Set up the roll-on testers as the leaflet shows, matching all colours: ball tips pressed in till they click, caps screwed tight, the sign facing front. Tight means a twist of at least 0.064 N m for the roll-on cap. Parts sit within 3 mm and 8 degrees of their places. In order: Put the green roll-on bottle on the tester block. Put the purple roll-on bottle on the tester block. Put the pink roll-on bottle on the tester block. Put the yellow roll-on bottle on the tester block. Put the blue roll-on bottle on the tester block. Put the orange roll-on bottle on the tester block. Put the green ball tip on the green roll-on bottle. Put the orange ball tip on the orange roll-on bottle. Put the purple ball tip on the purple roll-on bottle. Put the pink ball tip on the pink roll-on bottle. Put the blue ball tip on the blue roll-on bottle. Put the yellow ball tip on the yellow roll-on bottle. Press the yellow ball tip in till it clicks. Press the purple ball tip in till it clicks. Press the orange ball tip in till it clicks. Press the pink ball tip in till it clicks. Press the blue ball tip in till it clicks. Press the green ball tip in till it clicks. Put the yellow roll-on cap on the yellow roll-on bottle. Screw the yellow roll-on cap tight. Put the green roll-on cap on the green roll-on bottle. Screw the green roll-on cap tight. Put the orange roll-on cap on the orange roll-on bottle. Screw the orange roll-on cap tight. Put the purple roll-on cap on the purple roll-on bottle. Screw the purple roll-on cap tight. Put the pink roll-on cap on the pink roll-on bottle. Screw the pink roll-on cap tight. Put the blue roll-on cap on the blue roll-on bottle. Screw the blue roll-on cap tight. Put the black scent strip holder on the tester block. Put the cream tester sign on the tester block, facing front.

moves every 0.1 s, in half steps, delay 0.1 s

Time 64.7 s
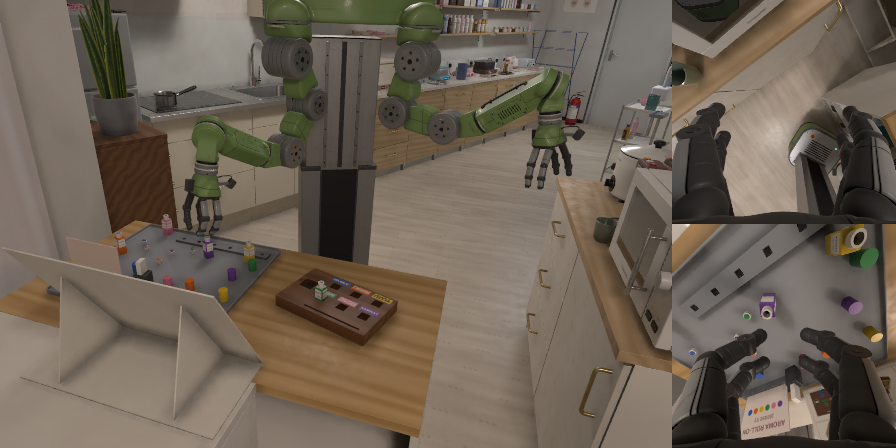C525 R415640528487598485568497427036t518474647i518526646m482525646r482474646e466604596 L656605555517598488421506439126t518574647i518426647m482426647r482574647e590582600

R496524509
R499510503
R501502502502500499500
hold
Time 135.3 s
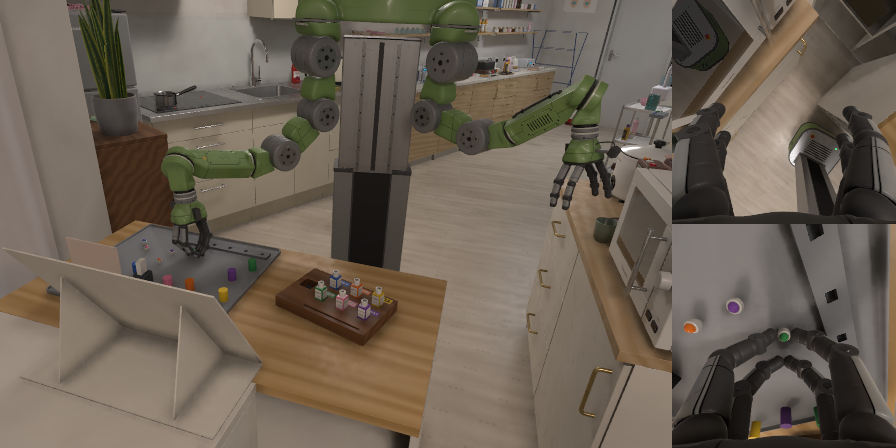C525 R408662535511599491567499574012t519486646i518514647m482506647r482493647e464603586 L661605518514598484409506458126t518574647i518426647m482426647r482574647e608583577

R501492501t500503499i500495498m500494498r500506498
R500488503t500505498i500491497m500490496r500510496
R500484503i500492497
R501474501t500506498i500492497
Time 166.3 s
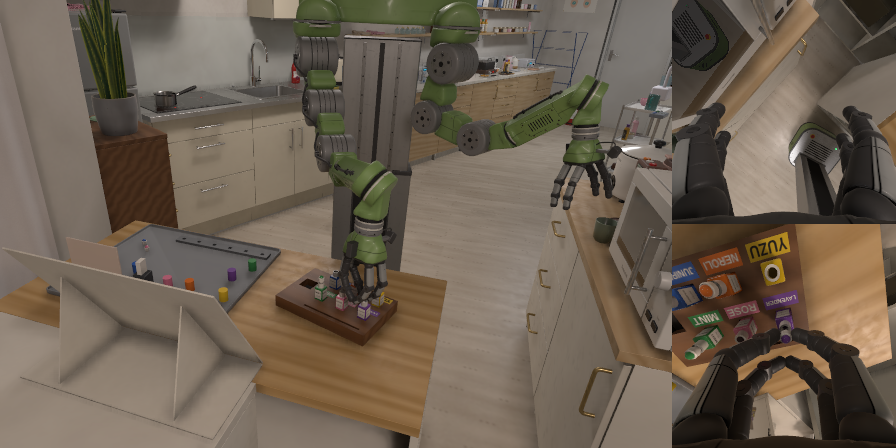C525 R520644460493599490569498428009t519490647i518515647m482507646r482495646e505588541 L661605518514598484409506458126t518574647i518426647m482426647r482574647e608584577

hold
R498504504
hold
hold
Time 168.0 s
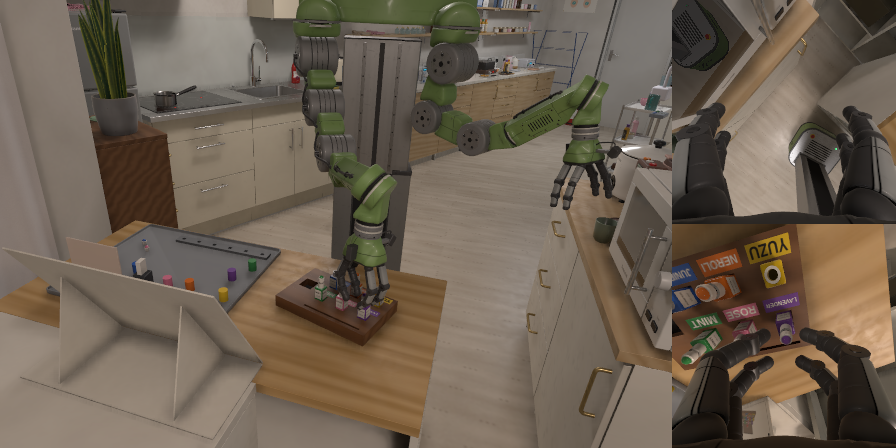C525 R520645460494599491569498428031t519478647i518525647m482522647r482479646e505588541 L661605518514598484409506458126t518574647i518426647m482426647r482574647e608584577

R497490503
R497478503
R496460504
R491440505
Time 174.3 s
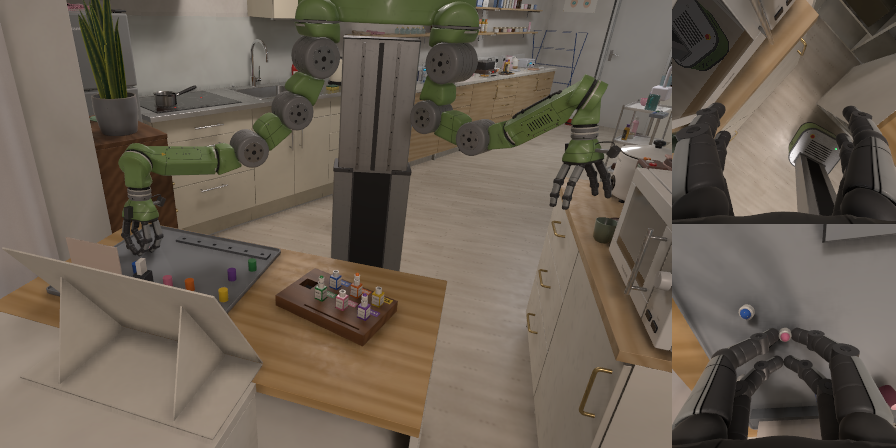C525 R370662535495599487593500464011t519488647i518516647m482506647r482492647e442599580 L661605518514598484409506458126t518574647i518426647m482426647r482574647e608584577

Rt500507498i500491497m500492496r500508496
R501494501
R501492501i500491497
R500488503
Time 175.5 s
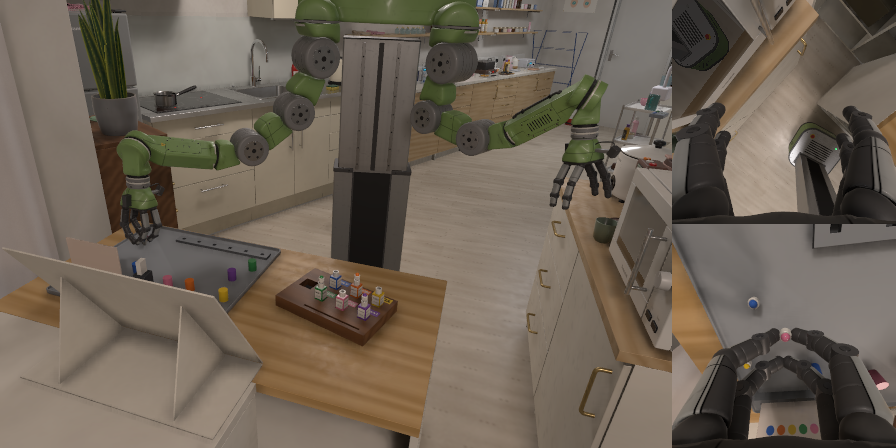C525 R371654535495599487593500464009t519489646i518515646m482505646r482493646e442598580 L661605519514598484409506458126t518574647i518426647m482426647r482574647e608584577

hold
hold
R501486501
R501470501
R501448501
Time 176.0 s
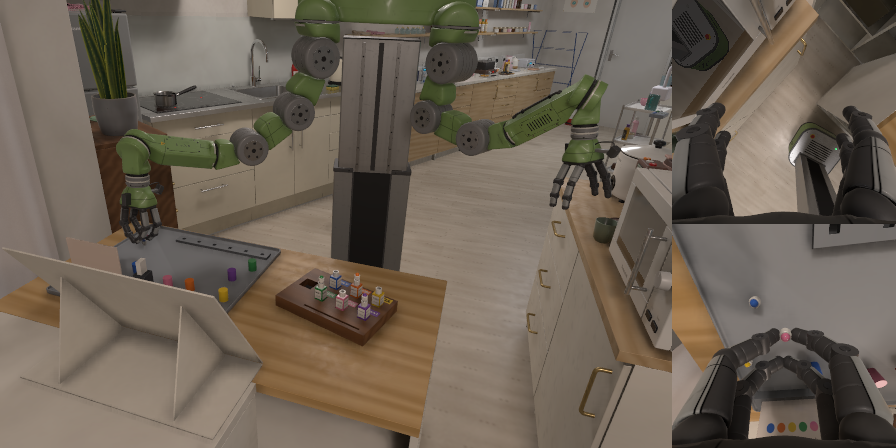C525 R371652535495599487593500464009t519489646i518515646m482505646r482493646e441598580 L661605518514598484409506458126t518574647i518426647m482426647r482574647e608584577

R510430499
R538430485
R567446470
R593470457500502500500
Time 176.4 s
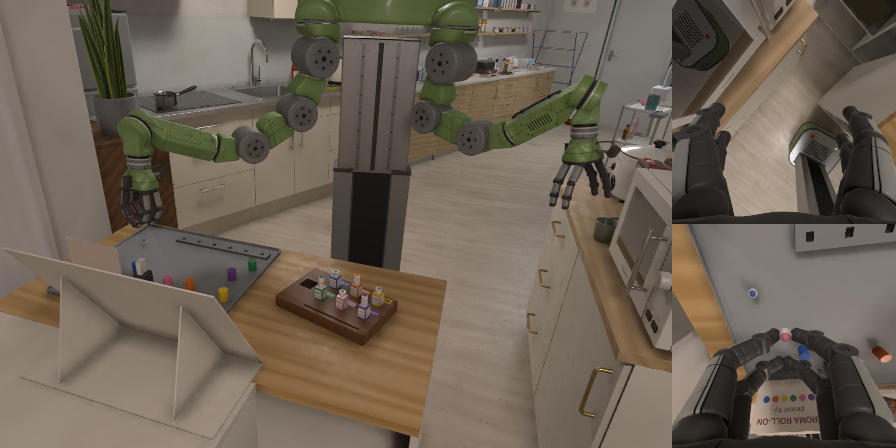C525 R376638533495599487593500463009t519489646i518515646m482505646r482493646e443596579 L661605519514598484409506458126t518574647i518426647m482426647r482574647e608584577

R609490449500504497500
R617498445500504497500
R615500446
R614502447500502497500
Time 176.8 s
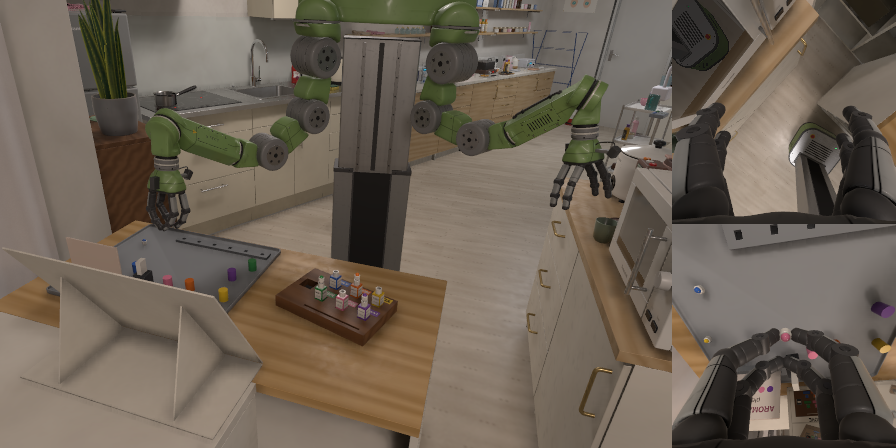C525 R399636522494599487592500461009t519489646i518515646m482505646r482493646e455600577 L661605518514598485409506458126t518574647i518426647m482426647r482574647e608584577

R614502447499504496500
R614500447500504497500
R614500447500504497500
R614500447
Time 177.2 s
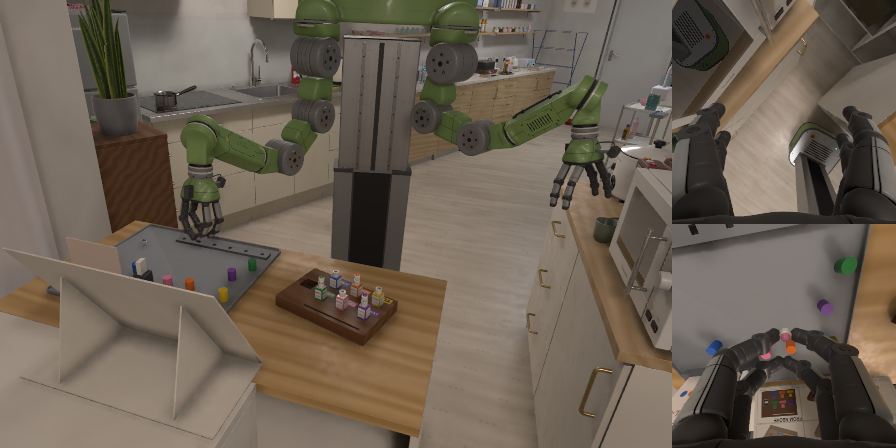C525 R424636510494599487591500459009t519489646i518515646m482505646r482493646e467604576 L661605519514598485409506458126t518574647i518426647m482426647r482574647e608584577

R614502447499502499500
R614500447497504497500
R611500447499504496500
R611500447
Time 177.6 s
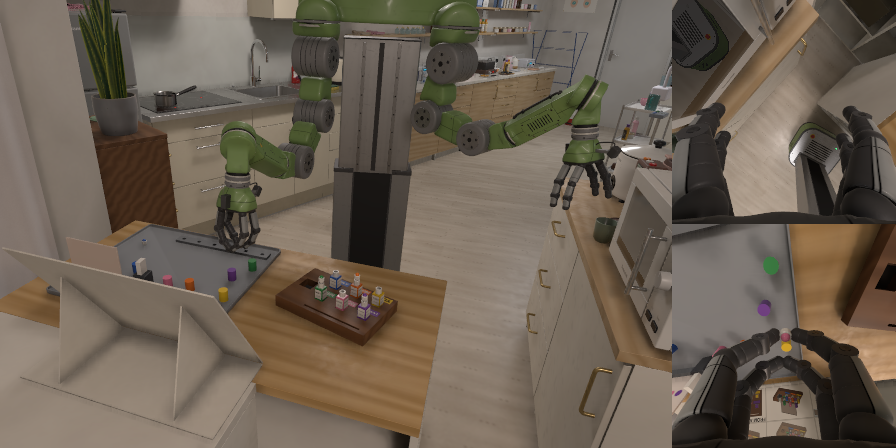C525 R449636498495599487590499456009t519489646i518515646m482505646r482493646e475605573 L661605518514598485409506458126t518574647i518426647m482426647r482574647e608584577

R612500449499502499500
R612500449499504499500
R611498447497504497500
R611498447497504497500
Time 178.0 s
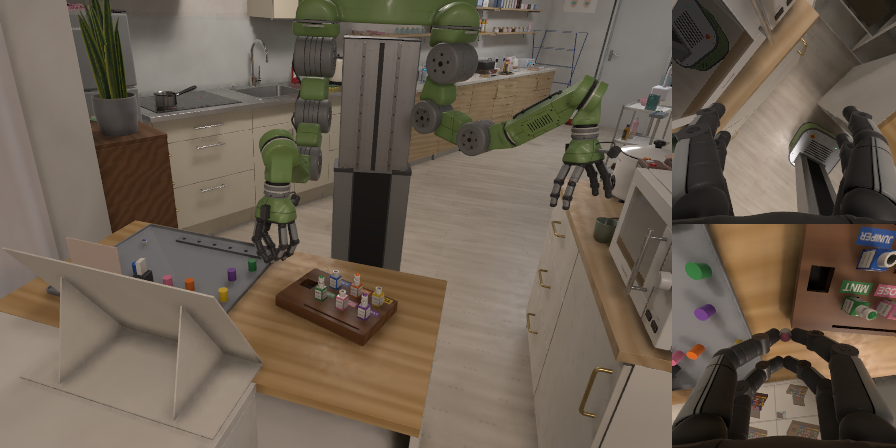C525 R473636486495599487589498454009t519489646i518515646m482505646r482493646e483604566 L661605518514598485409506458126t518574647i518426647m482426647r482574647e608584577

R611498447
R609498449499502499500
R604500451499504499500
R586510458
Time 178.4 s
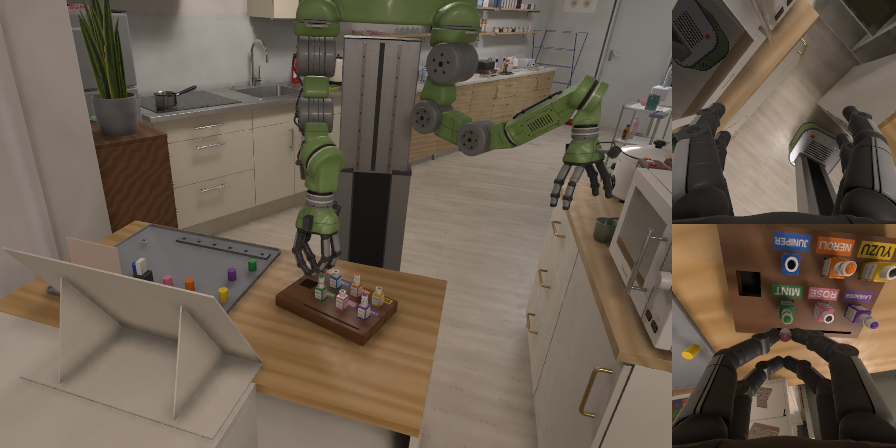C525 R498637474495599487587498452009t519489646i518515646m482505646r482493646e492600556 L661605518514598485409506458126t518574647i518426647m482426647r482574647e608584577

R563520471497502497500
R532526485
R507524496
R496514504
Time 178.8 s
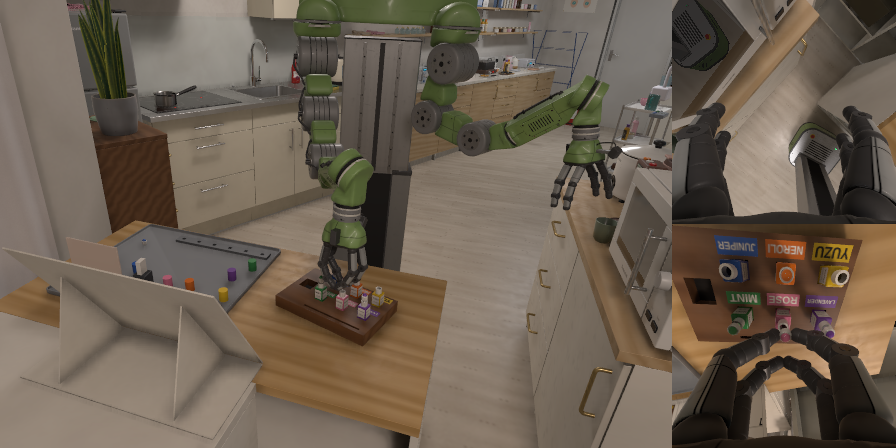C525 R510641468496599487587497450009t519489646i518515646m482505646r482493646e499597550 L662605518514598485409506458126t518574647i518426647m482426647r482574647e608584577

hold
hold
hold
hold
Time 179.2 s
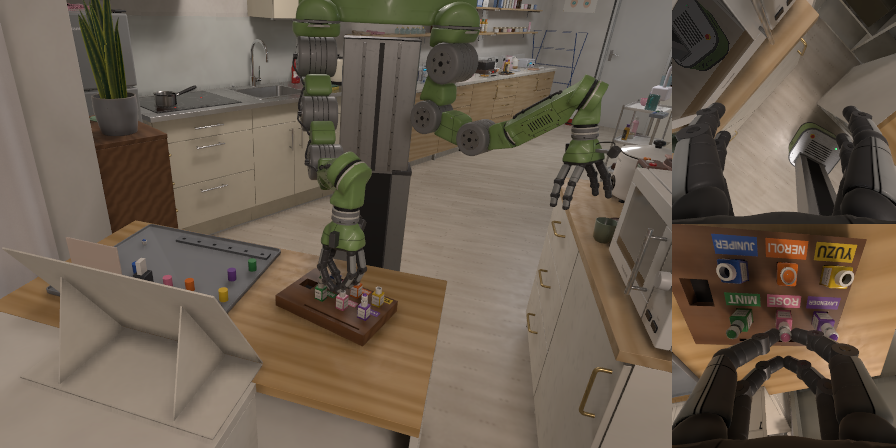C525 R510642468496599486587496450009t519489646i518515646m482505646r482493646e498598551 L661605519514598484409506458126t518574647i518426647m482426647r482574647e608584577

hold
R496500501
R493498501
R494498502
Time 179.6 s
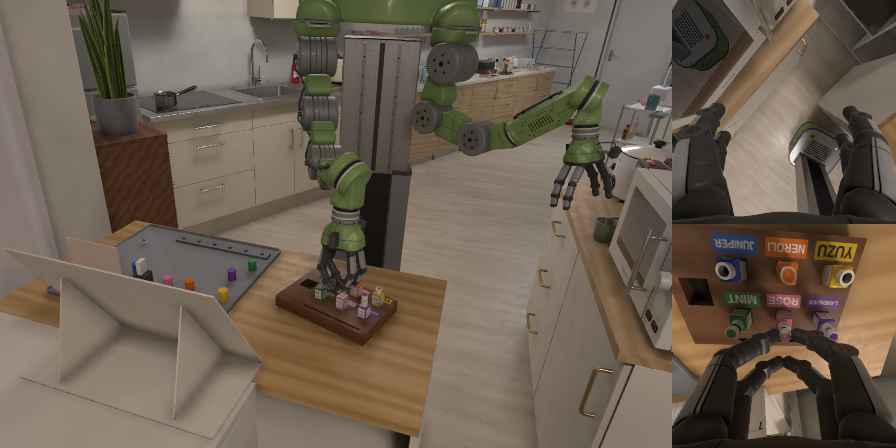C525 R509643468496599486587496450009t519489646i518515646m482505646r482493646e498598551 L662605518514598485409506458126t518574647i518426647m482426647r482574647e608584577

hold
hold
hold
R497502500
R497508497503500500500
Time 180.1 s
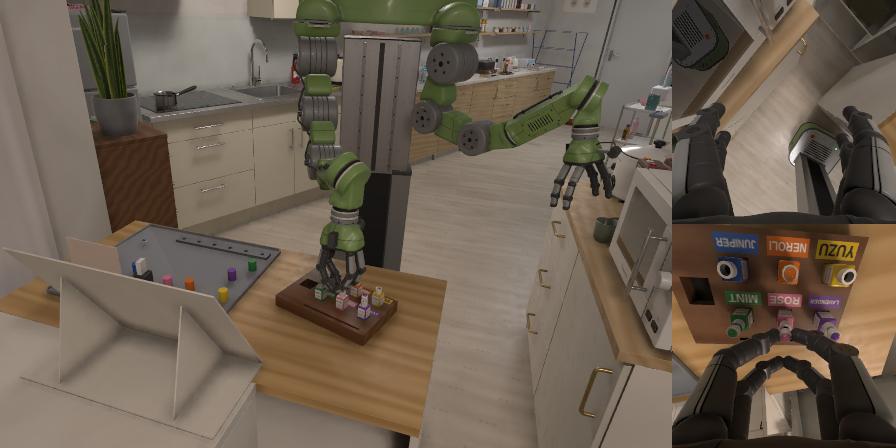C525 R509643468496599486587496450009t519489646i518515646m482505646r482493646e498598551 L661605518514598484409506458126t518574647i518426647m482426647r482574647e608584577

R496508498
R497508500
R499506501
R500504503
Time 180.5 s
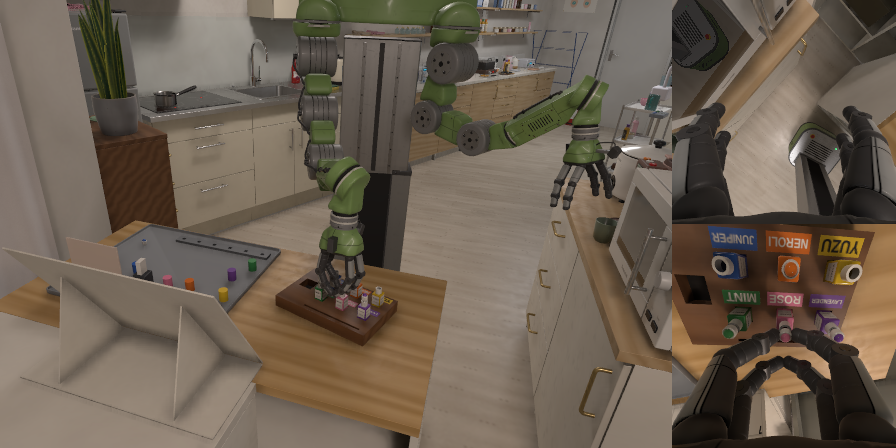C525 R509645467496599488587497450009t519489646i518515646m482505646r482493646e498597550 L661605518514598485409506458126t518574647i518426647m482426647r482574647e608584577

hold
hold
hold
Rt500503499i500495498m500496498r500504498
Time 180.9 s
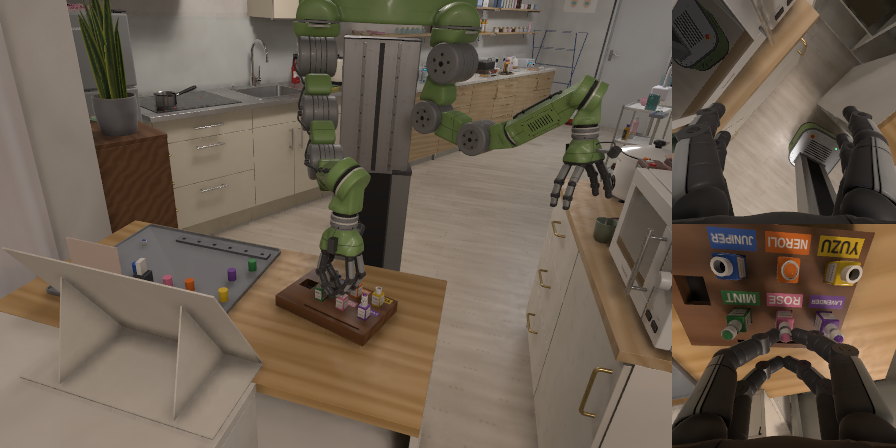C525 R509645467496599487587497450009t519490646i518515646m482505646r482493646e498597550 L661605519514598484409506458126t518574647i518426647m482426647r482574647e608584577

Rt500500501i500499500m500499500r500501500
Rt500499500i500501500m500501500r500499500
Rt500499500i500502500m500502500r500498500
Rt500498499i500503500m500502500r500498500
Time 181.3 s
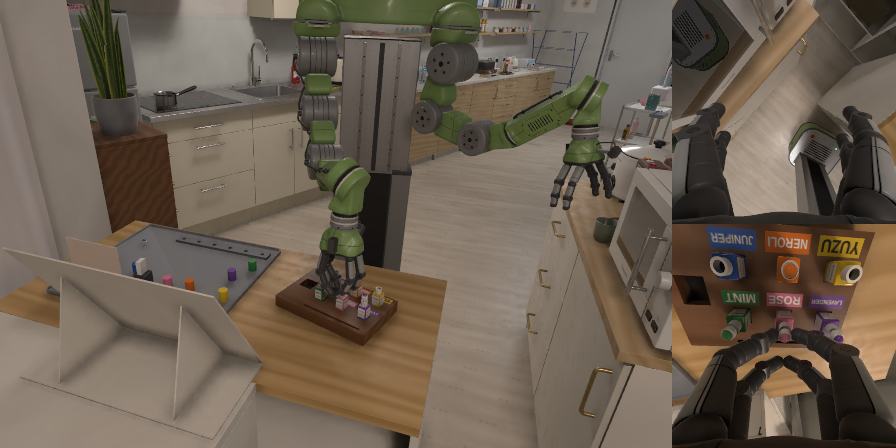C525 R509645467496599488587497450011t519488647i518516647m482506647r482492647e498597550 L661605518514598484409506458126t518574647i518426647m482426647r482574647e608584577

Rt500497500i500503500m500503500r500497500
Rt500492500i500508500m500513500r500489500
Rt500492500m500514500r500488500
Ri500504500
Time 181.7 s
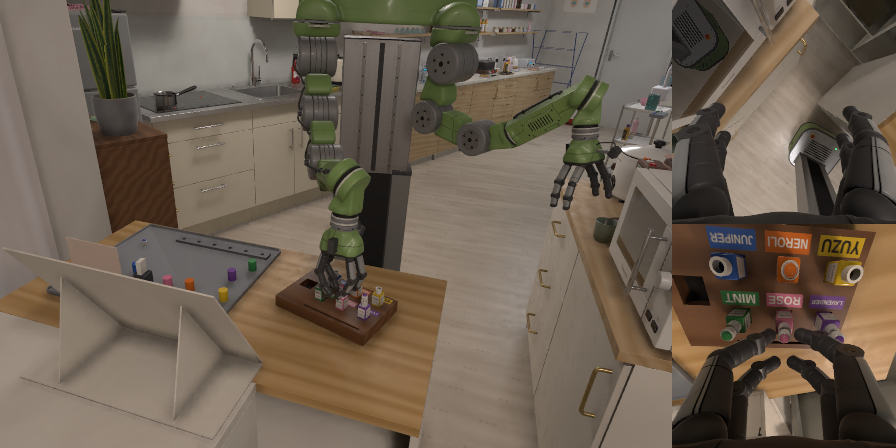C525 R509645467496599487587497450023t519482647i518521647m482513646r482485646e498598550 L661605518514598485409506458126t518574647i518426647m482426647r482574647e608584577

Ri500500501
Ri500498500
hold
R497492503
R499478501
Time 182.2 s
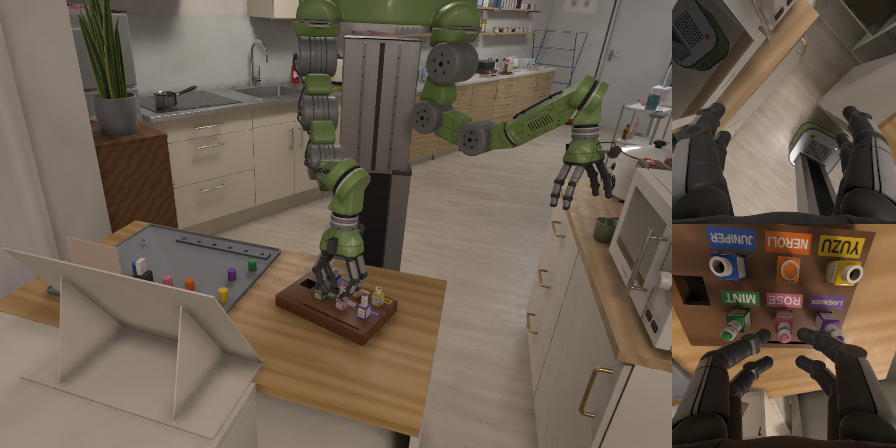C525 R509645467496599487587497450028t519478647i518522647m482522646r482478647e498598550 L661605518514598484409506458126t518574647i518426647m482426647r482574647e608584577

R497460503
R494442505
R469446519500498500500
R430470538
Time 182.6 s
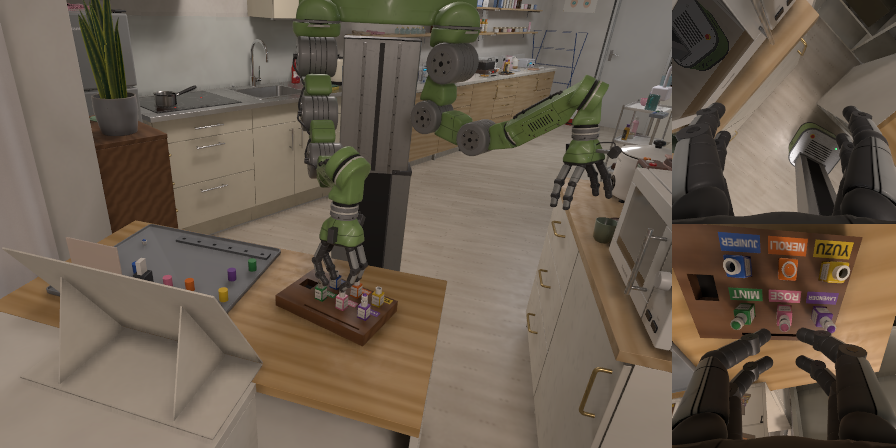C525 R508637467496599487587497450027t519478647i518522647m482522646r482478647e498596549 L661605518514598485409506458126t518574647i518426647m482426647r482574647e608584577

R399490555
R386498561
R384500562501498501500
R383500564
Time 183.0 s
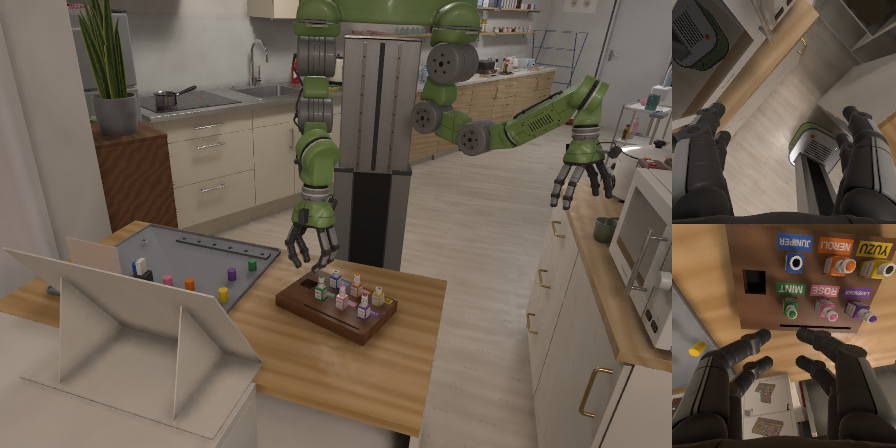C525 R490633477497599486587496451027t519478647i518522647m482522646r482478647e490600558 L661605518514598484409506458126t518574647i518426647m482426647r482574647e608584577

R384500562
R384502562503498503500
R384502562
R384500562
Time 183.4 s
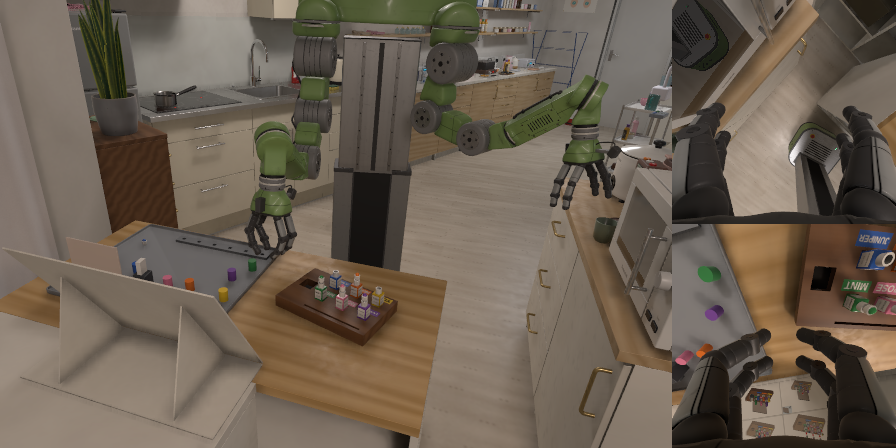C525 R465633491496599487588497453027t519478647i518522647m482522646r482478647e481604568 L661605519514598485409506458126t518574647i518426647m482426647r482574647e608584577

R383500564
R384500565501498501500
R386500564
R384500562
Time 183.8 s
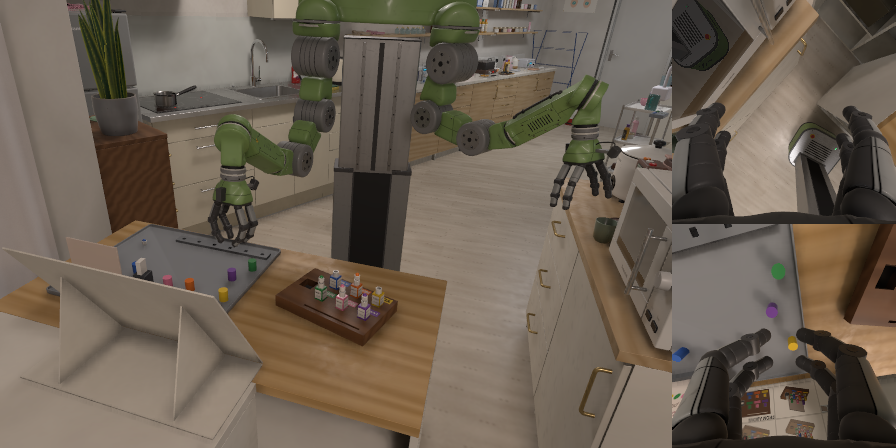C525 R440633504496599487589497454027t519478647i518522647m482522646r482478647e474604575 L661605519514598484409506458126t518574647i518426647m482426647r482574647e608584577

R384500562503498503500
R386500564
R386500564
R386500564500498503500
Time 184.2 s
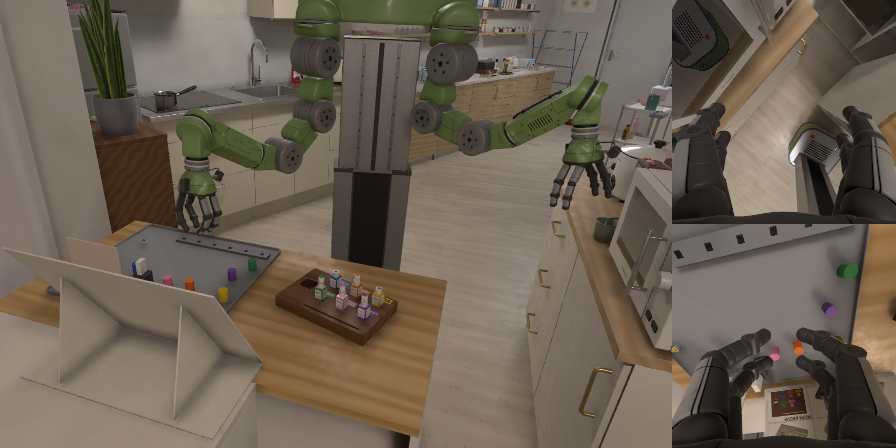C525 R415633517496599488589498455027t519478647i518522647m482522646r482478647e465602578 L661605518514598484409506458126t518574647i518426647m482426647r482574647e608584577

R387500563
R387500563
R387500563500500503500
R389502561
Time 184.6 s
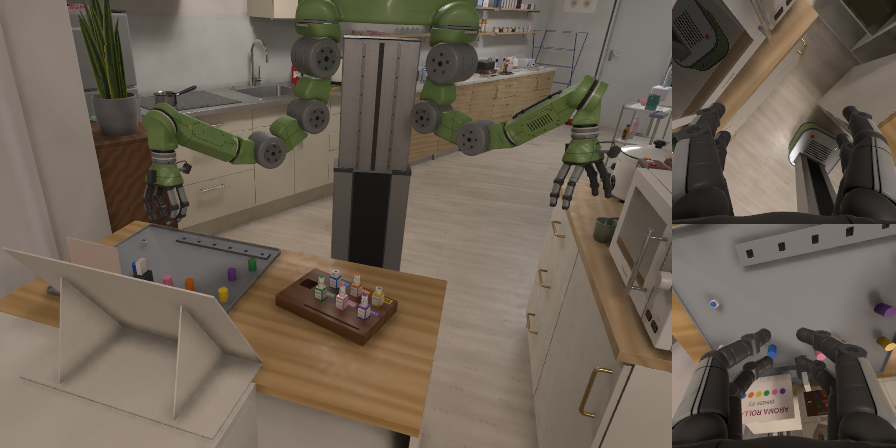C525 R390634531496599487590498456027t519478647i518522647m482522646r482478647e452599580 L661605519514598484409506458126t518574647i518426647m482426647r482574647e608584577

R399520558500498503500e443474511
R415546549e455482513
R440568535
R469578519
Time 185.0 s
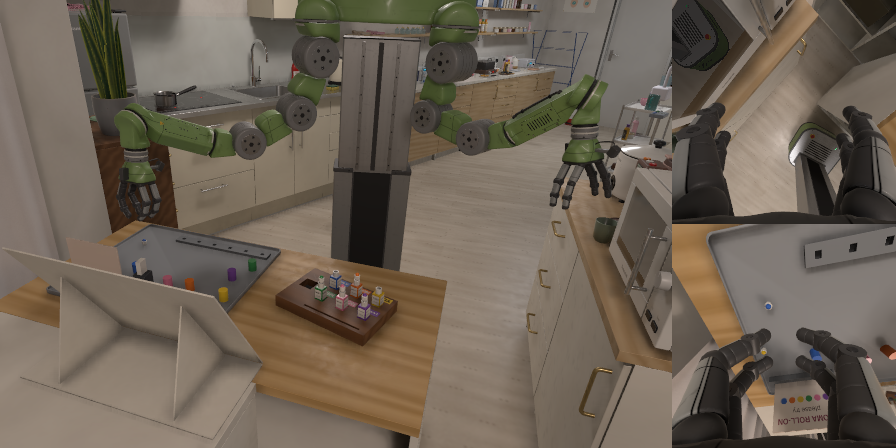C525 R368639542496599487590498457027t519478647i518522647m482522646r482478647e439593582 L661605519514598484409506458126t518574647i518426647m482426647r482574647e608584577

R491570508
R500548503
R503526500
R503510500500500503500
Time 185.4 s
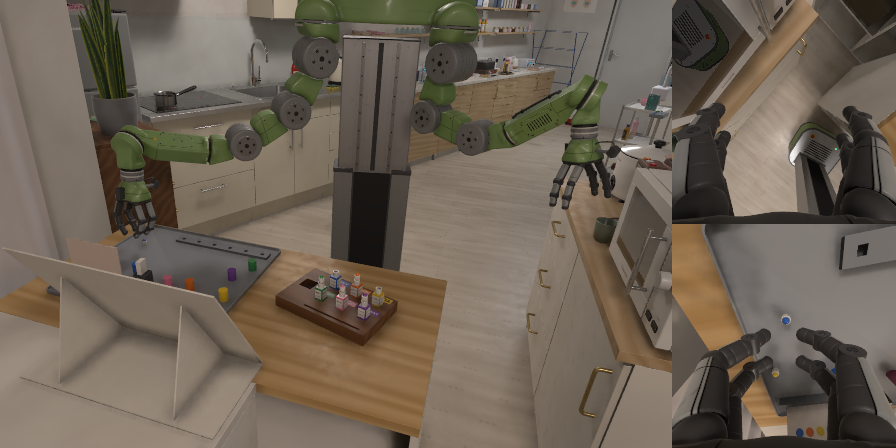C525 R363653545495599487590499457027t519478647i518522647m482522646r482478647e437595583 L661605518514598484409506458126t518574647i518426647m482426647r482574647e608584577

hold
hold
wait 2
R504498502
hold
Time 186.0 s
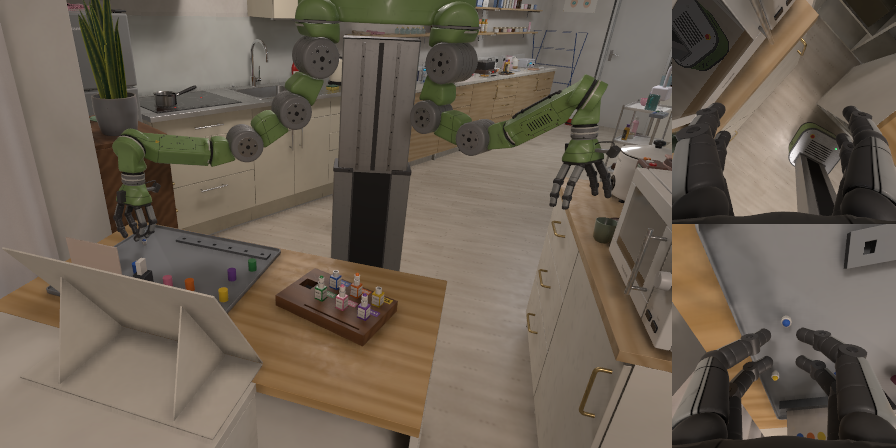C525 R363655545494599487590500457027t519478647i518522647m482522646r482478647e438596583 L661605519514598484409506458126t518574647i518426647m482426647r482574647e608584577

R504496502
hold
hold
hold
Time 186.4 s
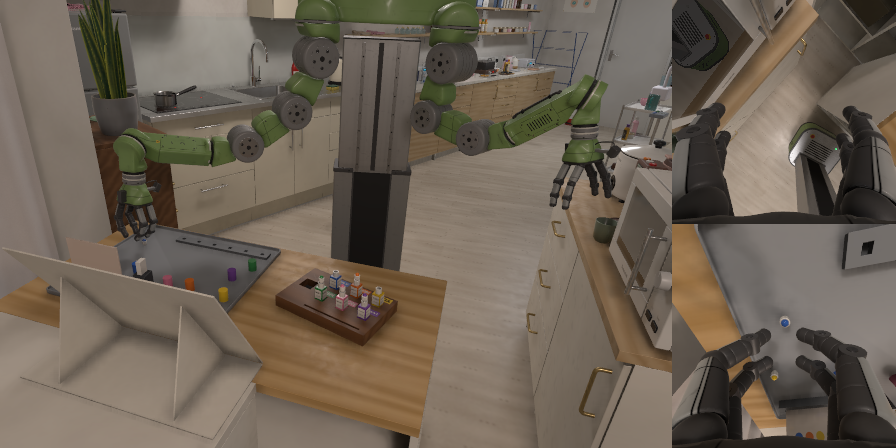C525 R364655545494599487590500457027t519478647i518522647m482522646r482478647e438596583 L661605519514598484409506458126t518574647i518426647m482426647r482574647e608584577

R503506503
R505514503
R505524503500502500500
R505528503
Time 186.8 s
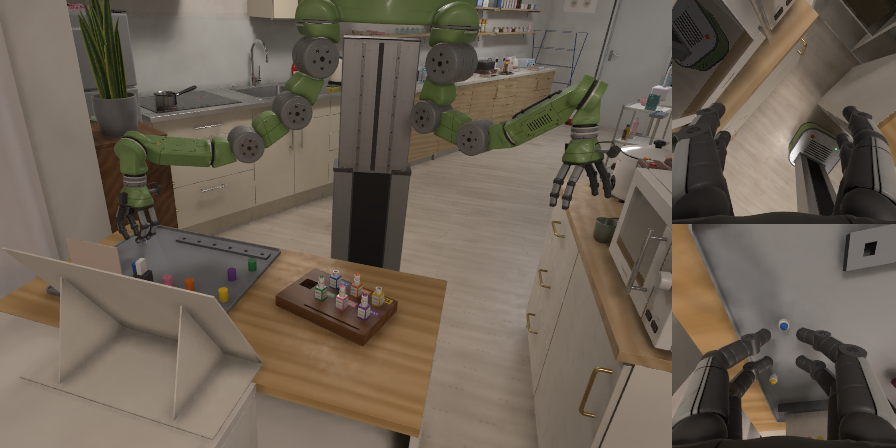C525 R364657545494599487590500457027t519478647i518522647m482522646r482478647e439597583 L661605518514598484409506458126t518574647i518426647m482426647r482574647e608584577

R503526503
R501518501
hold
hold
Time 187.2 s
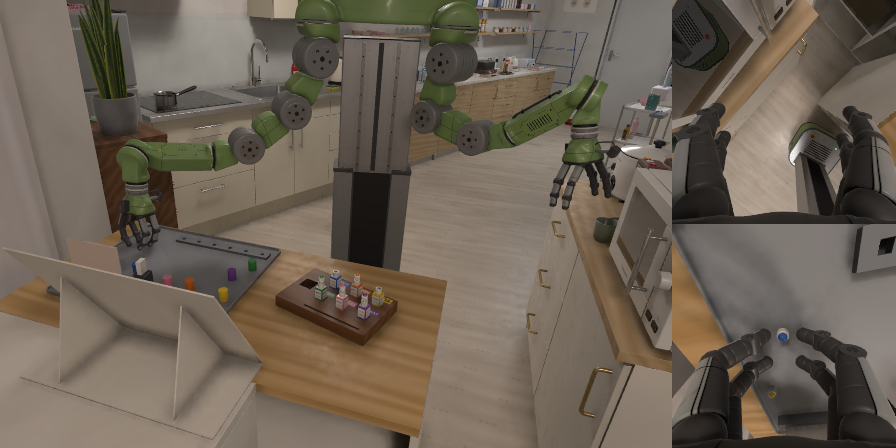C525 R365662545494599488590500456027t519478646i518522646m482522646r482478647e439598583 L661605518514598484409506458126t518574647i518426647m482426647r482574647e608584577

Rt500502500i500497500m500497500r500503500
Rt500505500i500495500m500495500r500505500
hold
Rt500505500i500495500m500495500r500505500
Rt500505500i500495500m500495500r500505500
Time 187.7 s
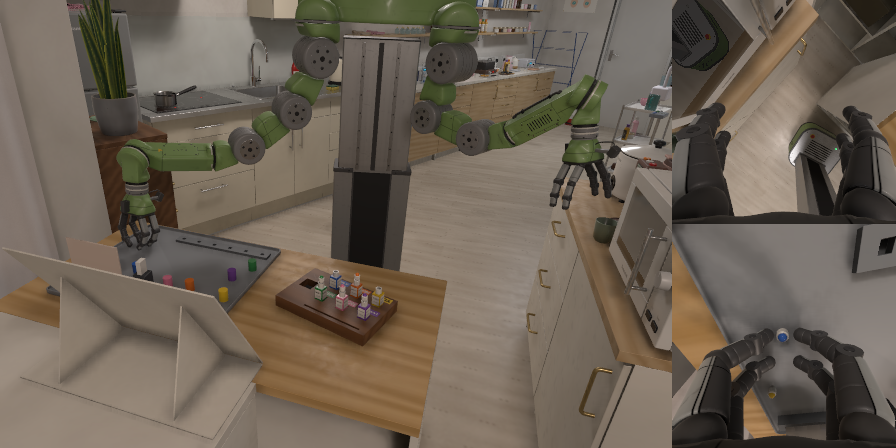C525 R365662545494599488590500456019t519482646i518518646m482518647r482482647e439598583 L661605518514598484409506458126t518574647i518426647m482426647r482574647e608584577

Rt500505500i500495500m500495500r500505500
Rt500505500i500495500m500495500r500505500
R501496501t500499500i500499500m500495500r500505500
R501494501t500499500i500500499m500495500r500505500
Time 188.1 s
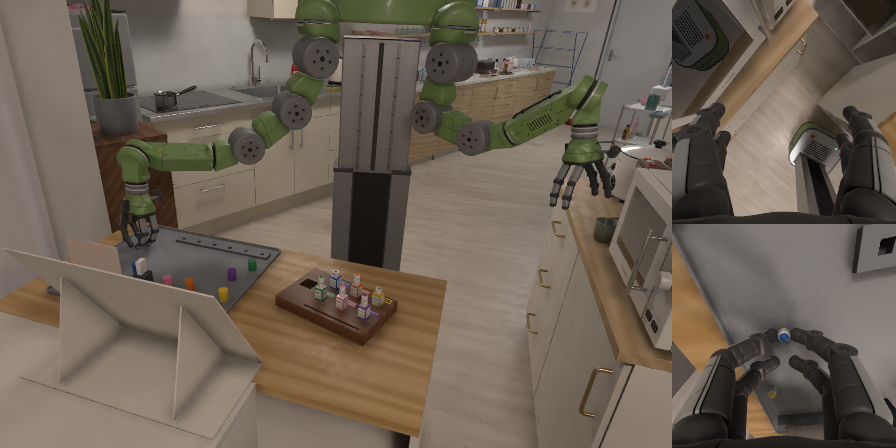C525 R365662545494599488590500456011t519487647i518514647m482512647r482487647e439598583 L661605519514598484409506458126t518574647i518426647m482426647r482574647e608584577

R501488501i500500499m500495500r500505500
R501482501m500495500r500505500
R504472502t500504499i500496499m500497499r500503499
R504466502t500508497i500490497m500492496r500508496
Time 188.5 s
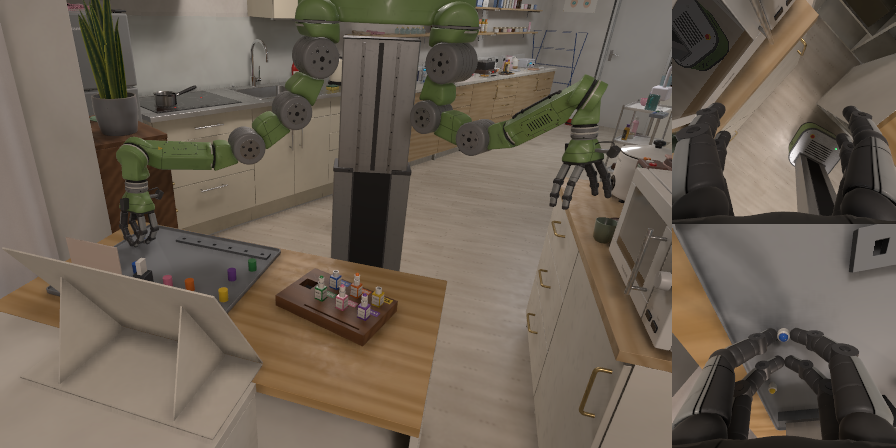C525 R364660545494599488590500456012t519486647i518514646m482507647r482493647e439598583 L661605518514598484409506458126t518574647i518426647m482426647r482574647e608584577

R504470502
R503478500
Ri500491497
R501496501
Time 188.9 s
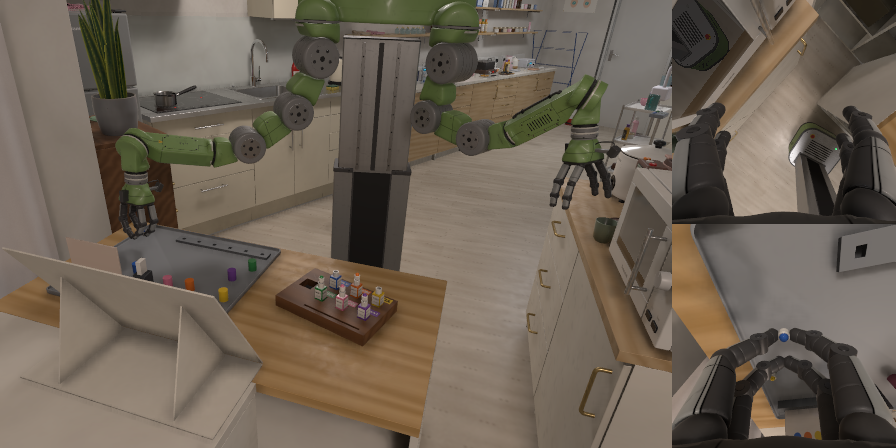C525 R365654545494599487590500456009t519488646i518513646m482506646r482494646e440597583 L661605519514598484409506458126t518574647i518426647m482426647r482574647e608584577

hold
hold
R501486501
R504470502
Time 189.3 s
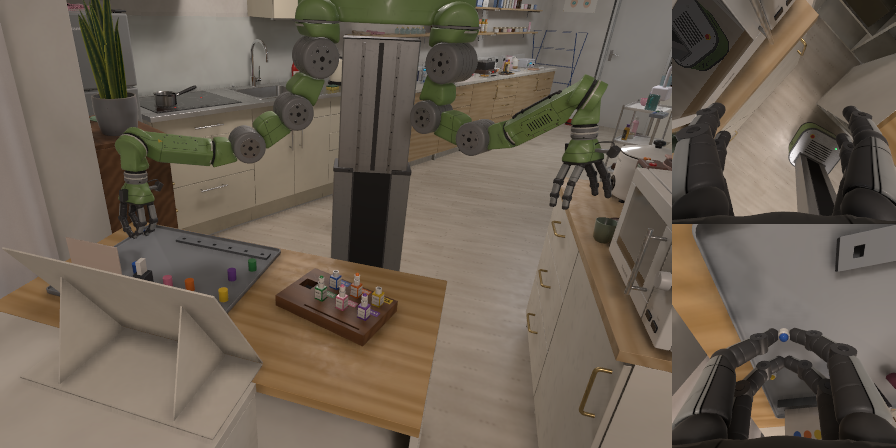C525 R365654545494599488590500456009t519488646i518513646m482506646r482494646e439597583 L661605518514598484409506458126t518574647i518426647m482426647r482574647e608584577

R514450498
R529438490
R558442478
R588460467
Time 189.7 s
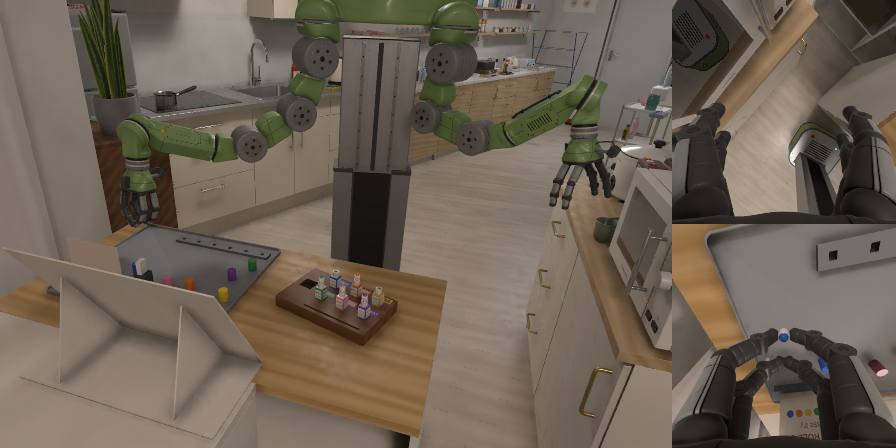C525 R369643543493599487590500456009t519488646i518513646m482506646r482494646e441596583 L661605519514598484409506458126t518574647i518426647m482426647r482574647e608584577

R609480460500502497500
R618492455
R620498452
R621500452500502497500
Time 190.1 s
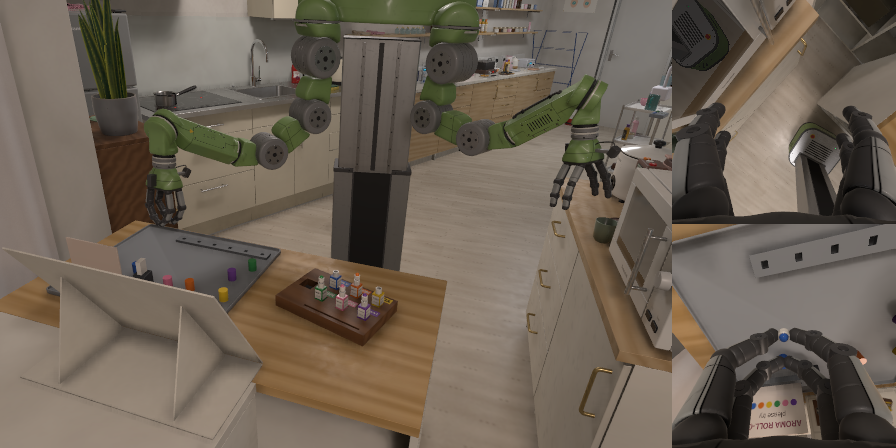C525 R393639534493599487589500455009t519488646i518513646m482506646r482494646e455601583 L661605518514598485409506458126t518574647i518426647m482426647r482574647e608584577

R622502454
R620502455
R620500455
R620500455500502497500
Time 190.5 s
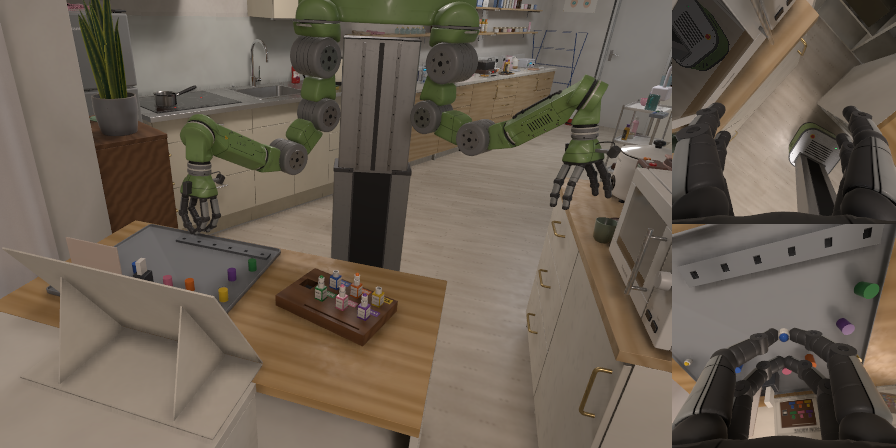C525 R419639523493599488589500454009t519488646i518513646m482506646r482494646e469606584 L661605518514598485409506458126t518574647i518426647m482426647r482574647e608584577

R622500454
R620500452
R619500453497502497500
R620502455
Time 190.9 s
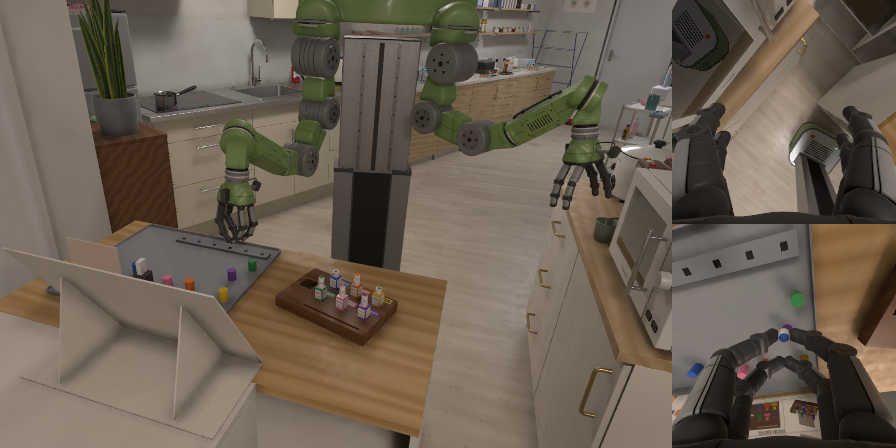C525 R445639513494599488588500453009t519488646i518513646m482506646r482494646e478608585 L661605518514598485409506458126t518574647i518426647m482426647r482574647e608584577

R620500455
R619500453500500497500
R620500455500502497500
R620500455
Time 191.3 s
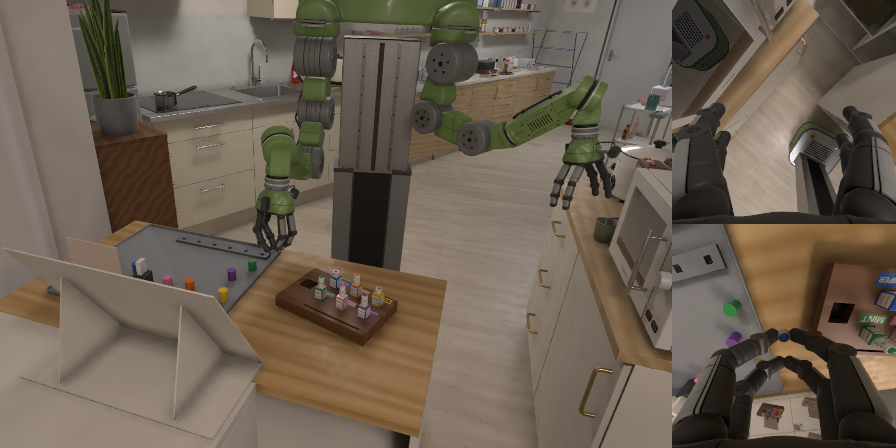C525 R471639503494599488588499452009t519488646i518513646m482506646r482494646e484608581 L661605519514598485409506458126t518574647i518426647m482426647r482574647e608584577

R619498453
R615498455499502496500
R600500462
R584504471
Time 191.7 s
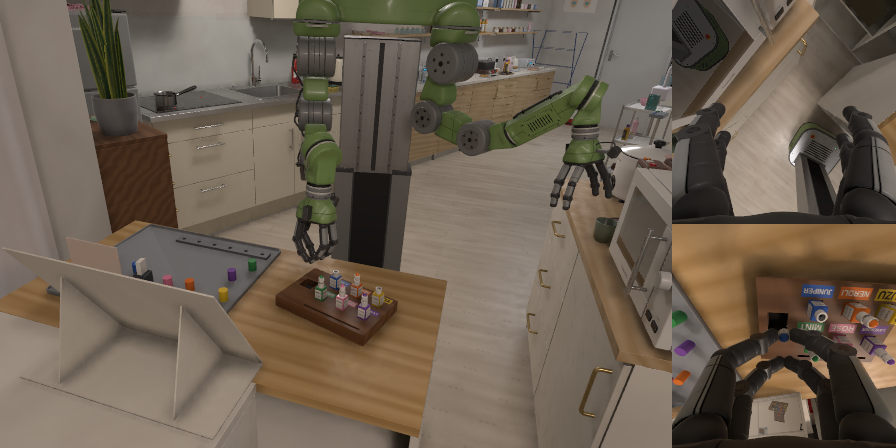C525 R496639492495599488587499450009t519488646i518513646m482506646r482494646e491607572 L661605518514598485409506458126t518574647i518426647m482426647r482574647e608584577

R554510482
R523516493
R506512500
hold
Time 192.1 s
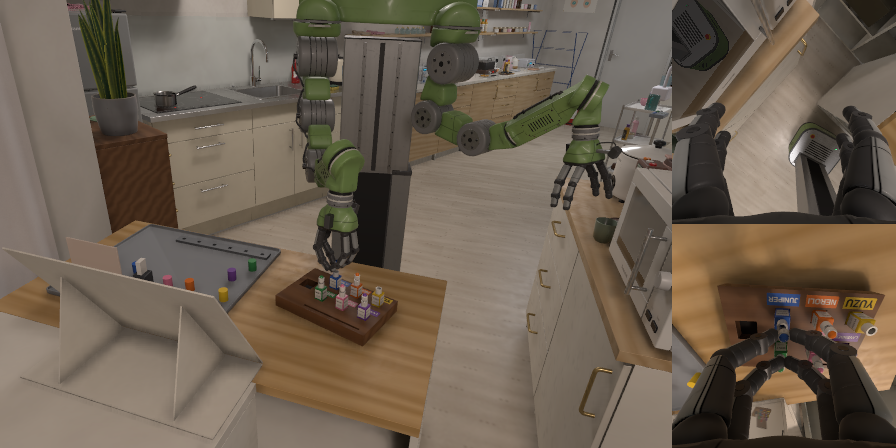C525 R506642489495599488587498450009t519488646i518513646m482506646r482494646e495606568 L662605518514598484409506458126t518574647i518426647m482426647r482574647e608584577

hold
hold
R499500501
hold
R497502503
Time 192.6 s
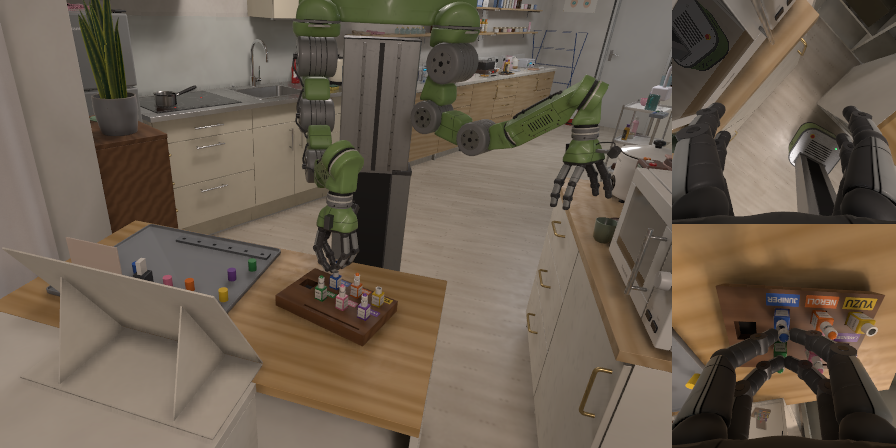C525 R506642489496599487587498450009t519488646i518513646m482506646r482494646e495607568 L661605518514598485409506458126t518574647i518426647m482426647r482574647e608584577

R496506501497500500500
R494510500t500505498i500490496
R494512500499500501500
R496510501
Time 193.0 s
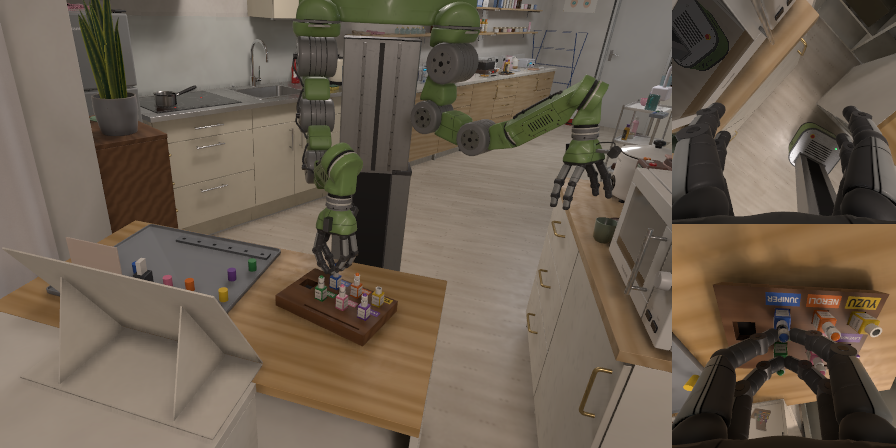C525 R506644488496599486587497450009t519488646i518513646m482506646r482494646e495607568 L661605519514598484409506458126t518574647i518426647m482426647r482574647e608584577

R497508503
R497506503
hold
hold
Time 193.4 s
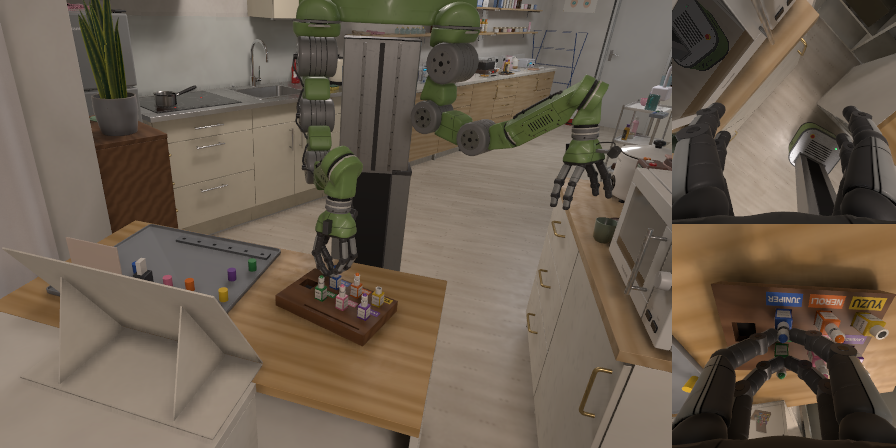C525 R505645488495599486587498451009t519487646i518512646m482506646r482494646e495608569 L662605519514598484409506458126t518574647i518426647m482426647r482574647e608584577

Rt500504499i500493498m500495498r500505498
Rt500501499i500498499m500498499r500502499
Rt500499500i500501500m500501500r500499500
Rt500499500i500501500m500501500r500499500
